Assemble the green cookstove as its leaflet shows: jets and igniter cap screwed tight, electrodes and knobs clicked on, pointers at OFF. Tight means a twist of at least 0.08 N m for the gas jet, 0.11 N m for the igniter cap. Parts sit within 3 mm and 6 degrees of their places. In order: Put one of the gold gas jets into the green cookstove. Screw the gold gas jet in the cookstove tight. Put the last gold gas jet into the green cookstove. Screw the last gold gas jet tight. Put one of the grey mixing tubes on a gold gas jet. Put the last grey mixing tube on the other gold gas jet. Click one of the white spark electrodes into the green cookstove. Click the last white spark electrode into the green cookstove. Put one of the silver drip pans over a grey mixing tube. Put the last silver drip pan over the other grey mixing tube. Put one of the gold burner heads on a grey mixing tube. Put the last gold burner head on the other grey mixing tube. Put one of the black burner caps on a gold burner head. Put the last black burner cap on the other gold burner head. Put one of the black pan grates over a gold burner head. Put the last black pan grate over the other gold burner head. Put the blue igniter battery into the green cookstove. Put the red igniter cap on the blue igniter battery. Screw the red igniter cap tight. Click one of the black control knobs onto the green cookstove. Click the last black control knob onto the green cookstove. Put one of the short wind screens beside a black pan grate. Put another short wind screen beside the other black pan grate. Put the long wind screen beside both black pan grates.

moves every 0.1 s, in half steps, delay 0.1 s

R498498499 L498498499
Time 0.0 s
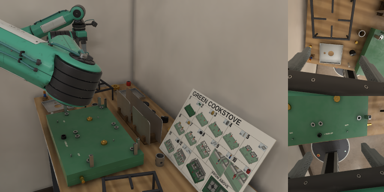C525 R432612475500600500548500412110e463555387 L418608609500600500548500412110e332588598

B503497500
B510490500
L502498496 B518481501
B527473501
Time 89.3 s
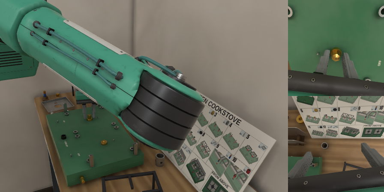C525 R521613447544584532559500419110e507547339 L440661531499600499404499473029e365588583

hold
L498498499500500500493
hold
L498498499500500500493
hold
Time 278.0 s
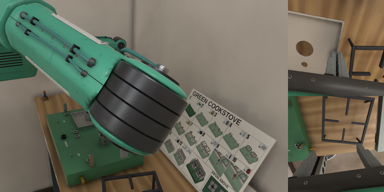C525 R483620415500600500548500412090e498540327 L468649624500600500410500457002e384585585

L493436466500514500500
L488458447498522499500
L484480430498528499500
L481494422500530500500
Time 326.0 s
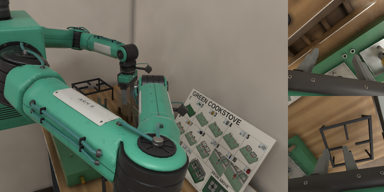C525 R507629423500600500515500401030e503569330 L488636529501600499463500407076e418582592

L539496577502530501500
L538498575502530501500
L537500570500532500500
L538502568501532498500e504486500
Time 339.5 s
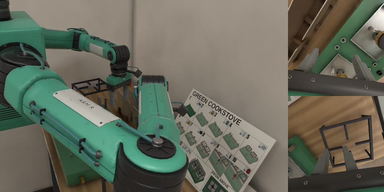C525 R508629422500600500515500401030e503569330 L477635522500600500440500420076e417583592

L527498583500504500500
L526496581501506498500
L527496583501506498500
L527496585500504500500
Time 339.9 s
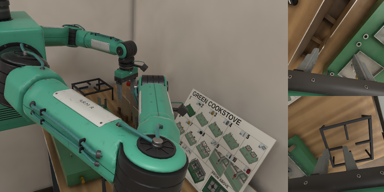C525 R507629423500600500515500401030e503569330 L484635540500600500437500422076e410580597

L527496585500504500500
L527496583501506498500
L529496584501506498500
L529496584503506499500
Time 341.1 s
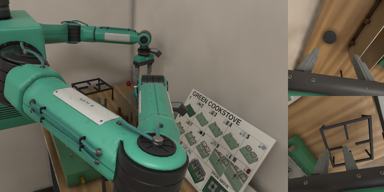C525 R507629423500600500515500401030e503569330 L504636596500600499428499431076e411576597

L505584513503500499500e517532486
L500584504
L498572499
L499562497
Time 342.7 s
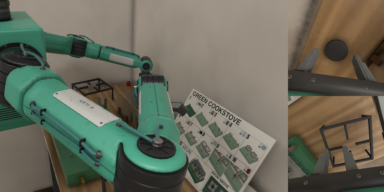C525 R507629423500600500515500401030e503569330 L506673601500600499428499431076e416592590

L497526497
L496514498
L498506499
Le509496495
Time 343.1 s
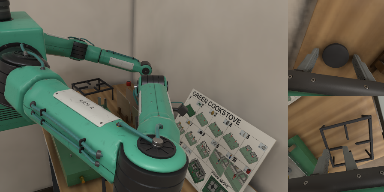C525 R507629423500600500515500401030e503569330 L506678600500600500428500431076e417595589

L497498501
hold
hold
hold
L498498499500500500460
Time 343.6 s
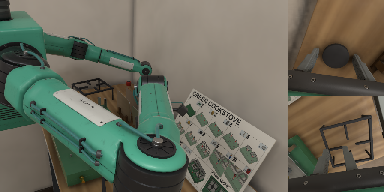C525 R507629423500600500515500401030e503569330 L506678600500600500428500431076e417594589

L498498499500500500460
L498498499500500500460
L496498498500500500490
L496498498500500500490
L497498501500500500490
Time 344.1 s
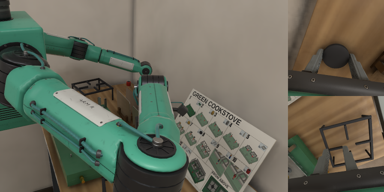C525 R507629423500600500515500401030e503569330 L506678600500600500428500431057e417594589

hold
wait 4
L498478499
L496458498
L497438501
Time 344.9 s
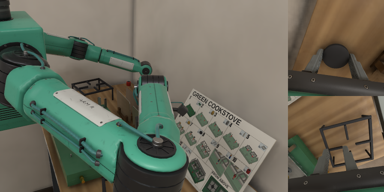C525 R508629423500600500515500401030e503569330 L506677600500600500428500431057e417594589

L500428500
L498418499
L498412499e496458516
L496412498
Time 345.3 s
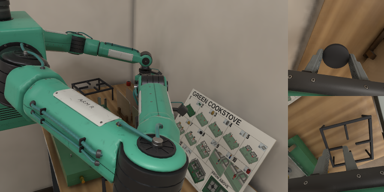C525 R507629423500600500515500401030e503569330 L506662600500600500428500431057e414588593

L495412496
L486418483500500500500
L471426470500498500500
L456454455500496500500
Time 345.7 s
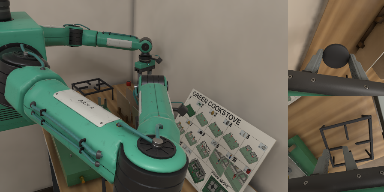C525 R508629423500600500515500401030e503570330 L504643599500600500428500431057e411579597

L446478444500494500500e460490518
L439492439499492502500
L440494437497492501500
L438498437497494501500
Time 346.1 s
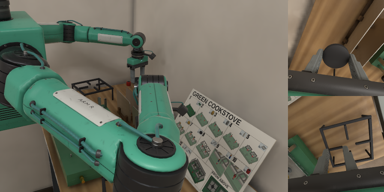C525 R507629423500600500515500401030e503569330 L494636587501600501431501428057e401576601

L436498436500494500500
L437498434500492500500
L435498433499492502500e471498507
L436498436499494502500
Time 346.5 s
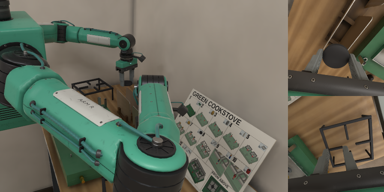C525 R507629423500600500515500401030e503569330 L480636573501600501435501424057e392577604

L439498435498494499500
L436502436497492501500
L437502438499492502500
L437504438500494500500
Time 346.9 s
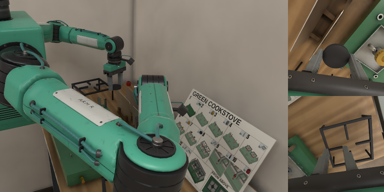C525 R507629423500600500515500401030e503569330 L467636559501600501439501421057e385577605

L437504438500494500500
L440504437499494502500e493504501
L441504436497494501500e498504499
L439502435498494499500
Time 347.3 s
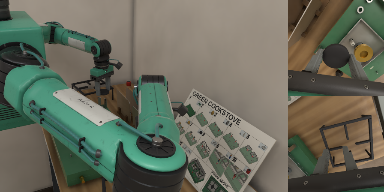C525 R507629423500600500515500401030e503569330 L454637546501600501443501418057e382579605

L440504442500494500500
L452516455499494502500
L468530469
L485534485
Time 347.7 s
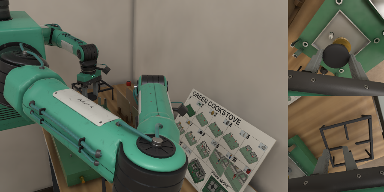C525 R507629423500600500515500401030e503569330 L442639533501600501447501415057e382582604

L495530496
L498516499
hold
hold
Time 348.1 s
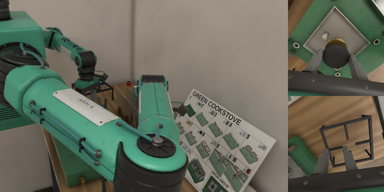C525 R508629423500600500515500401030e503569330 L440645532500600500447500415057e381586604

hold
hold
L500504500
L500508500
L498508499
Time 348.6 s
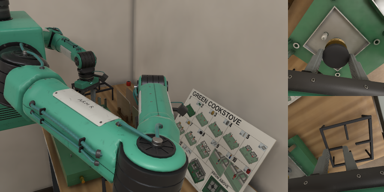C525 R507629423500600500515500401030e503569330 L440646532500600500447500415057e381586604

L496508498
L496506498
L498504499
L498504499
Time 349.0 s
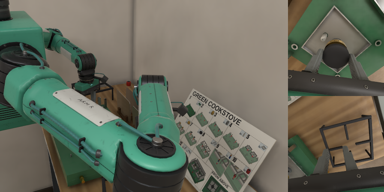C525 R507629423500600500515500401030e503569330 L440648531500600500447500415057e381587603

L498504499
hold
L498500499
L498502499
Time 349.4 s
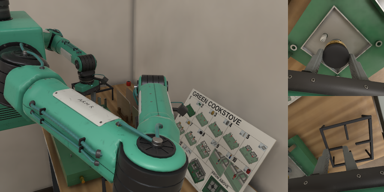C525 R507629423500600500515500401030e503569330 L440649531500600500447500415057e381587603

L497502501
L497502501
L498504499
L498504499
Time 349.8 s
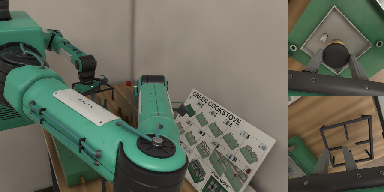C525 R507629423500600500515500401030e503569330 L440650531500600500447500415057e381588603

L497502501
L497502501
L498502499
L498504499
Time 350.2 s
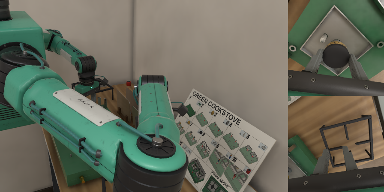C525 R507629423500600500515500401030e503569330 L440651532500600500447500415057e381588603

L498498499
hold
hold
hold
hold
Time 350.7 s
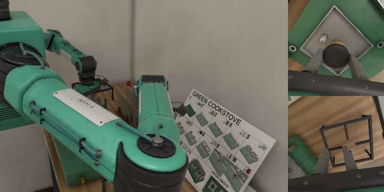C525 R507629423500600500515500401030e503569330 L440651531500600500447500415057e381588603

hold
L498500499500500500519
hold
hold
hold
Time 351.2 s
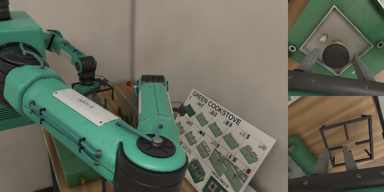C525 R507629423500600500515500401030e503569330 L440651531500600500447500415076e381588603

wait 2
L496478498
L496458498
L496446498
L496446498
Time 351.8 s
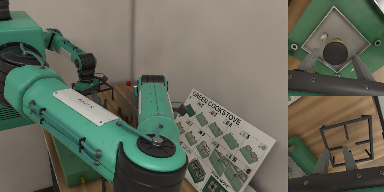C525 R507629423500600500515500401030e503569330 L440646531500600500447500415076e381586603

L499448502
L498456499
L498474499
hold
